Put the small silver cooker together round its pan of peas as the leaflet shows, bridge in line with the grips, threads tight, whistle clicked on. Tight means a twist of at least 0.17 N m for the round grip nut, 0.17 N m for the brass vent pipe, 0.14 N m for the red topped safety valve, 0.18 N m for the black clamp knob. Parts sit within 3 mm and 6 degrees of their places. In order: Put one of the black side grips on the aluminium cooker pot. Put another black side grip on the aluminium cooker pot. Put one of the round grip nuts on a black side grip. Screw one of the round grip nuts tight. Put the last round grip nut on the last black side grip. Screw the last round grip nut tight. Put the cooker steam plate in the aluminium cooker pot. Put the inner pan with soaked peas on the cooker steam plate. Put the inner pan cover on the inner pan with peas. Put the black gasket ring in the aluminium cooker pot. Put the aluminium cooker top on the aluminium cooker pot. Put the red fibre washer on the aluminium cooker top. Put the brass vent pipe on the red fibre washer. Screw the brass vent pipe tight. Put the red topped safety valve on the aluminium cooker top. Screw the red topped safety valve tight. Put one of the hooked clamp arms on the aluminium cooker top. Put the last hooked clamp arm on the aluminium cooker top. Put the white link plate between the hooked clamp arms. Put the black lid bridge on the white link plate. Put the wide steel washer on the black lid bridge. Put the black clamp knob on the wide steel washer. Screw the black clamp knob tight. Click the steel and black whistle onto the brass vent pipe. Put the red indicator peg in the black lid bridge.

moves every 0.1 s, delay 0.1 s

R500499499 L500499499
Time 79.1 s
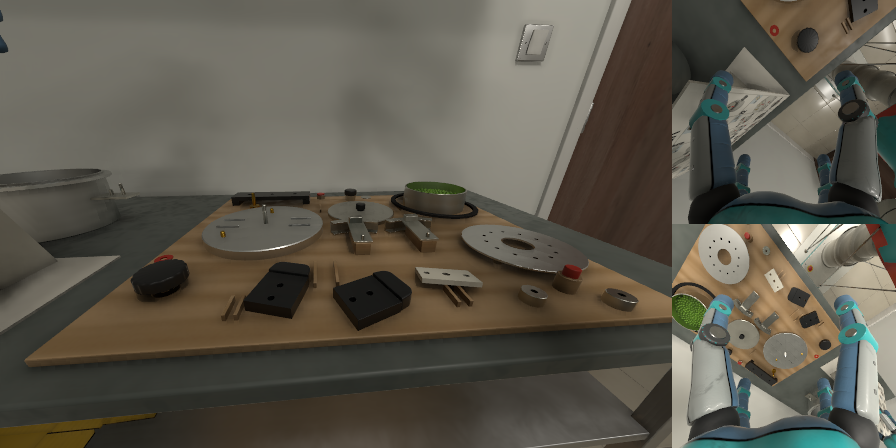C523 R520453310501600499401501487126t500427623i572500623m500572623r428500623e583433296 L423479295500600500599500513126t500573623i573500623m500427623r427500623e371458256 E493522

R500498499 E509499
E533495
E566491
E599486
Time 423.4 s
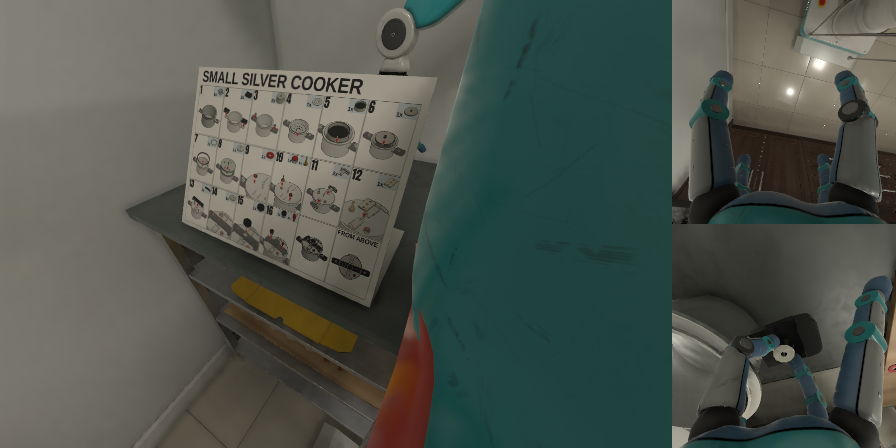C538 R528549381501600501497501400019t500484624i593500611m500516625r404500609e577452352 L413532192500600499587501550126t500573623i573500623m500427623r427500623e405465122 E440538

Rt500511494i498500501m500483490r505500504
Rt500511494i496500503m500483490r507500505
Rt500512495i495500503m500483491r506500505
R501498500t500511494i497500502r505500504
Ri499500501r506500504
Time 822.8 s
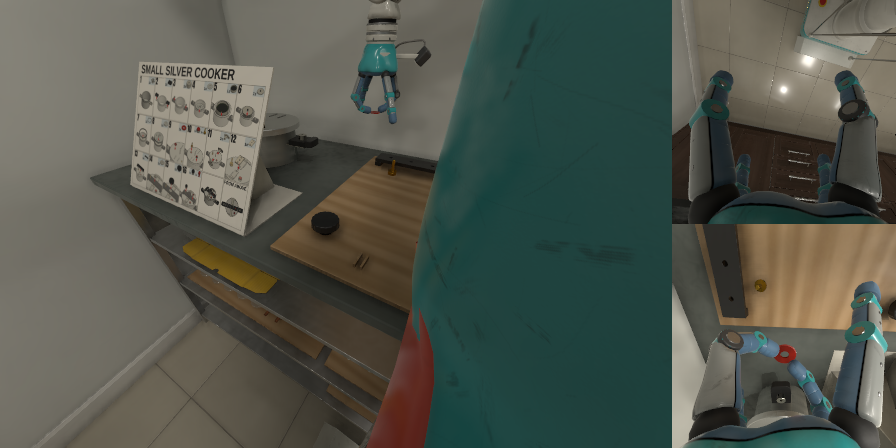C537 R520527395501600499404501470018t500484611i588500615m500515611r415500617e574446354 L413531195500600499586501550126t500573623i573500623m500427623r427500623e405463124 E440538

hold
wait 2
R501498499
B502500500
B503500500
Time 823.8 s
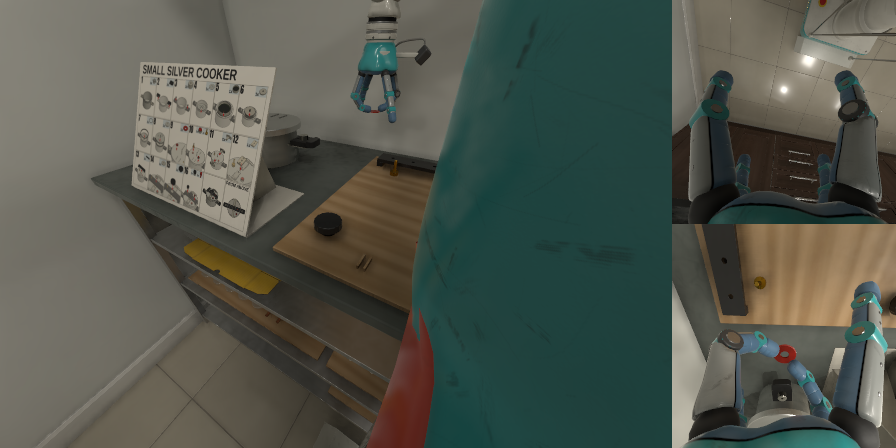C538 R526531393501600499404501471018t500484611i588500615m500515611r415500617e581451353 L420536192499600499586501551126t500573623i573500623m500427623r427500623e413468122 E440538

L500499500 B506500500
B507500500
B507500500
B508500500
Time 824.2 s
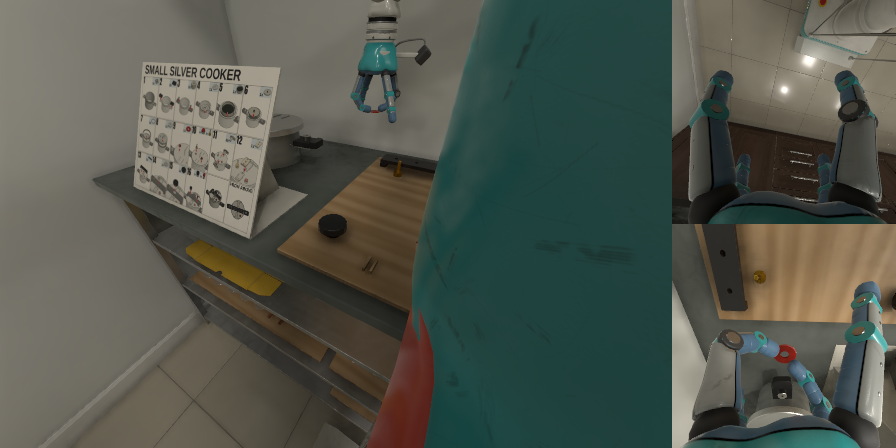C538 R521529392501600499404501471018t500484611i588500615m500515611r415500617e576449351 L413534192500600499586501550126t500573623i573500623m500427623r427500623e406466121 E440538

B509500500
B510500500
B511500500
B511500500
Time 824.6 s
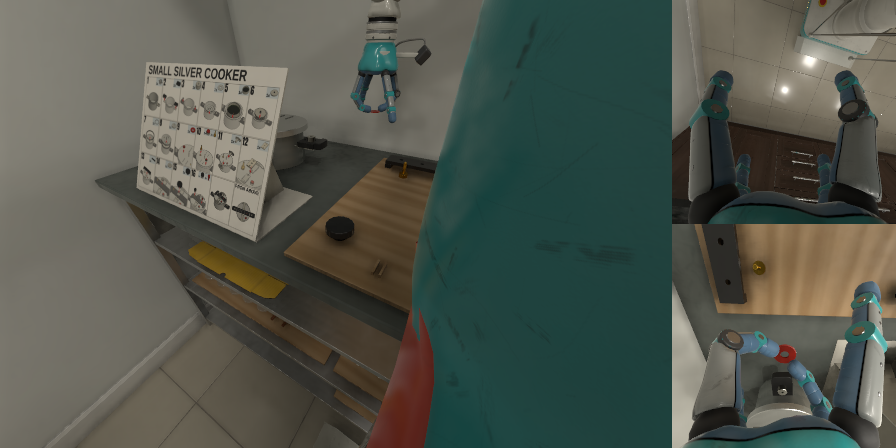C537 R523524393501600499404501471018t500484611i588500615m500515611r415500617e578444353 L417529192500600499586501551126t500573623i573500623m500427623r427500623e410461121 E440538

B511500500
B512500501
B513500501
B514500501
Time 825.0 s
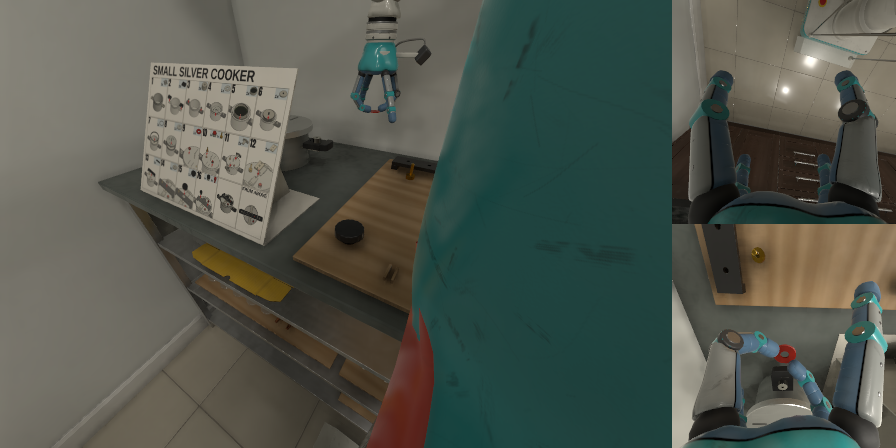C538 R520530392501600499404501471018t500484611i588500615m500515611r415500617e575449352 L413534192499600499586501550126t500573623i573500623m500427623r427500623e406466121 E440538

B514500501
B514500501
B515500501
B515500501
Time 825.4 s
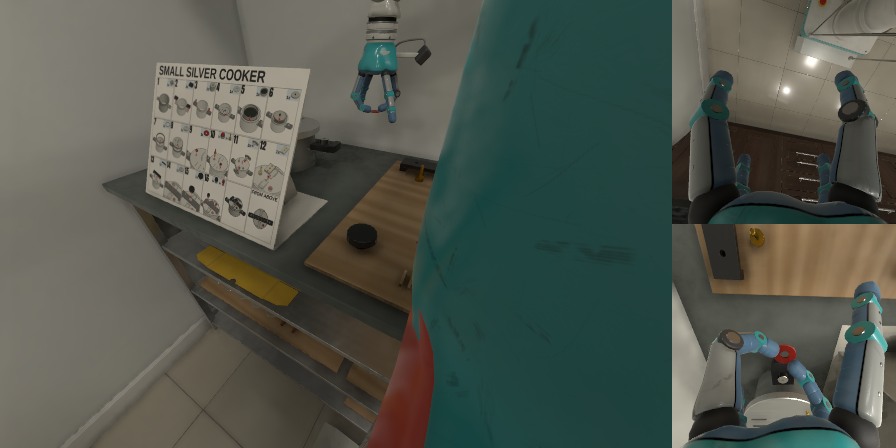C538 R526527393501600499404501471018t500484611i588500615m500515611r415500617e581446352 L419531192500600499586501551126t500573623i573500623m500427623r427500623e413463121 E440538

B516500501
B516500501
B516500501
B516500501
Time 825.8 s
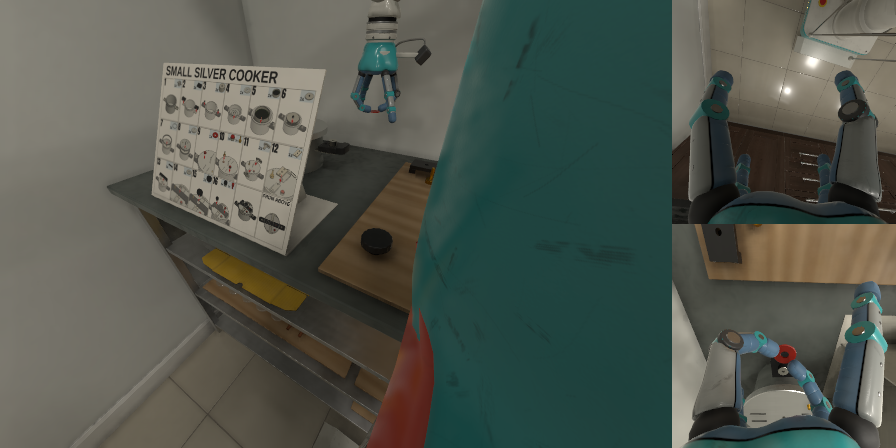C538 R521528394501600499404501471018t500484611i588500615m500515611r415500617e576448354 L415533194500600499586501551126t500573623i573500623m500427623r427500623e408465123 E440538

B517500501
B517500501
B517500501
B517500501
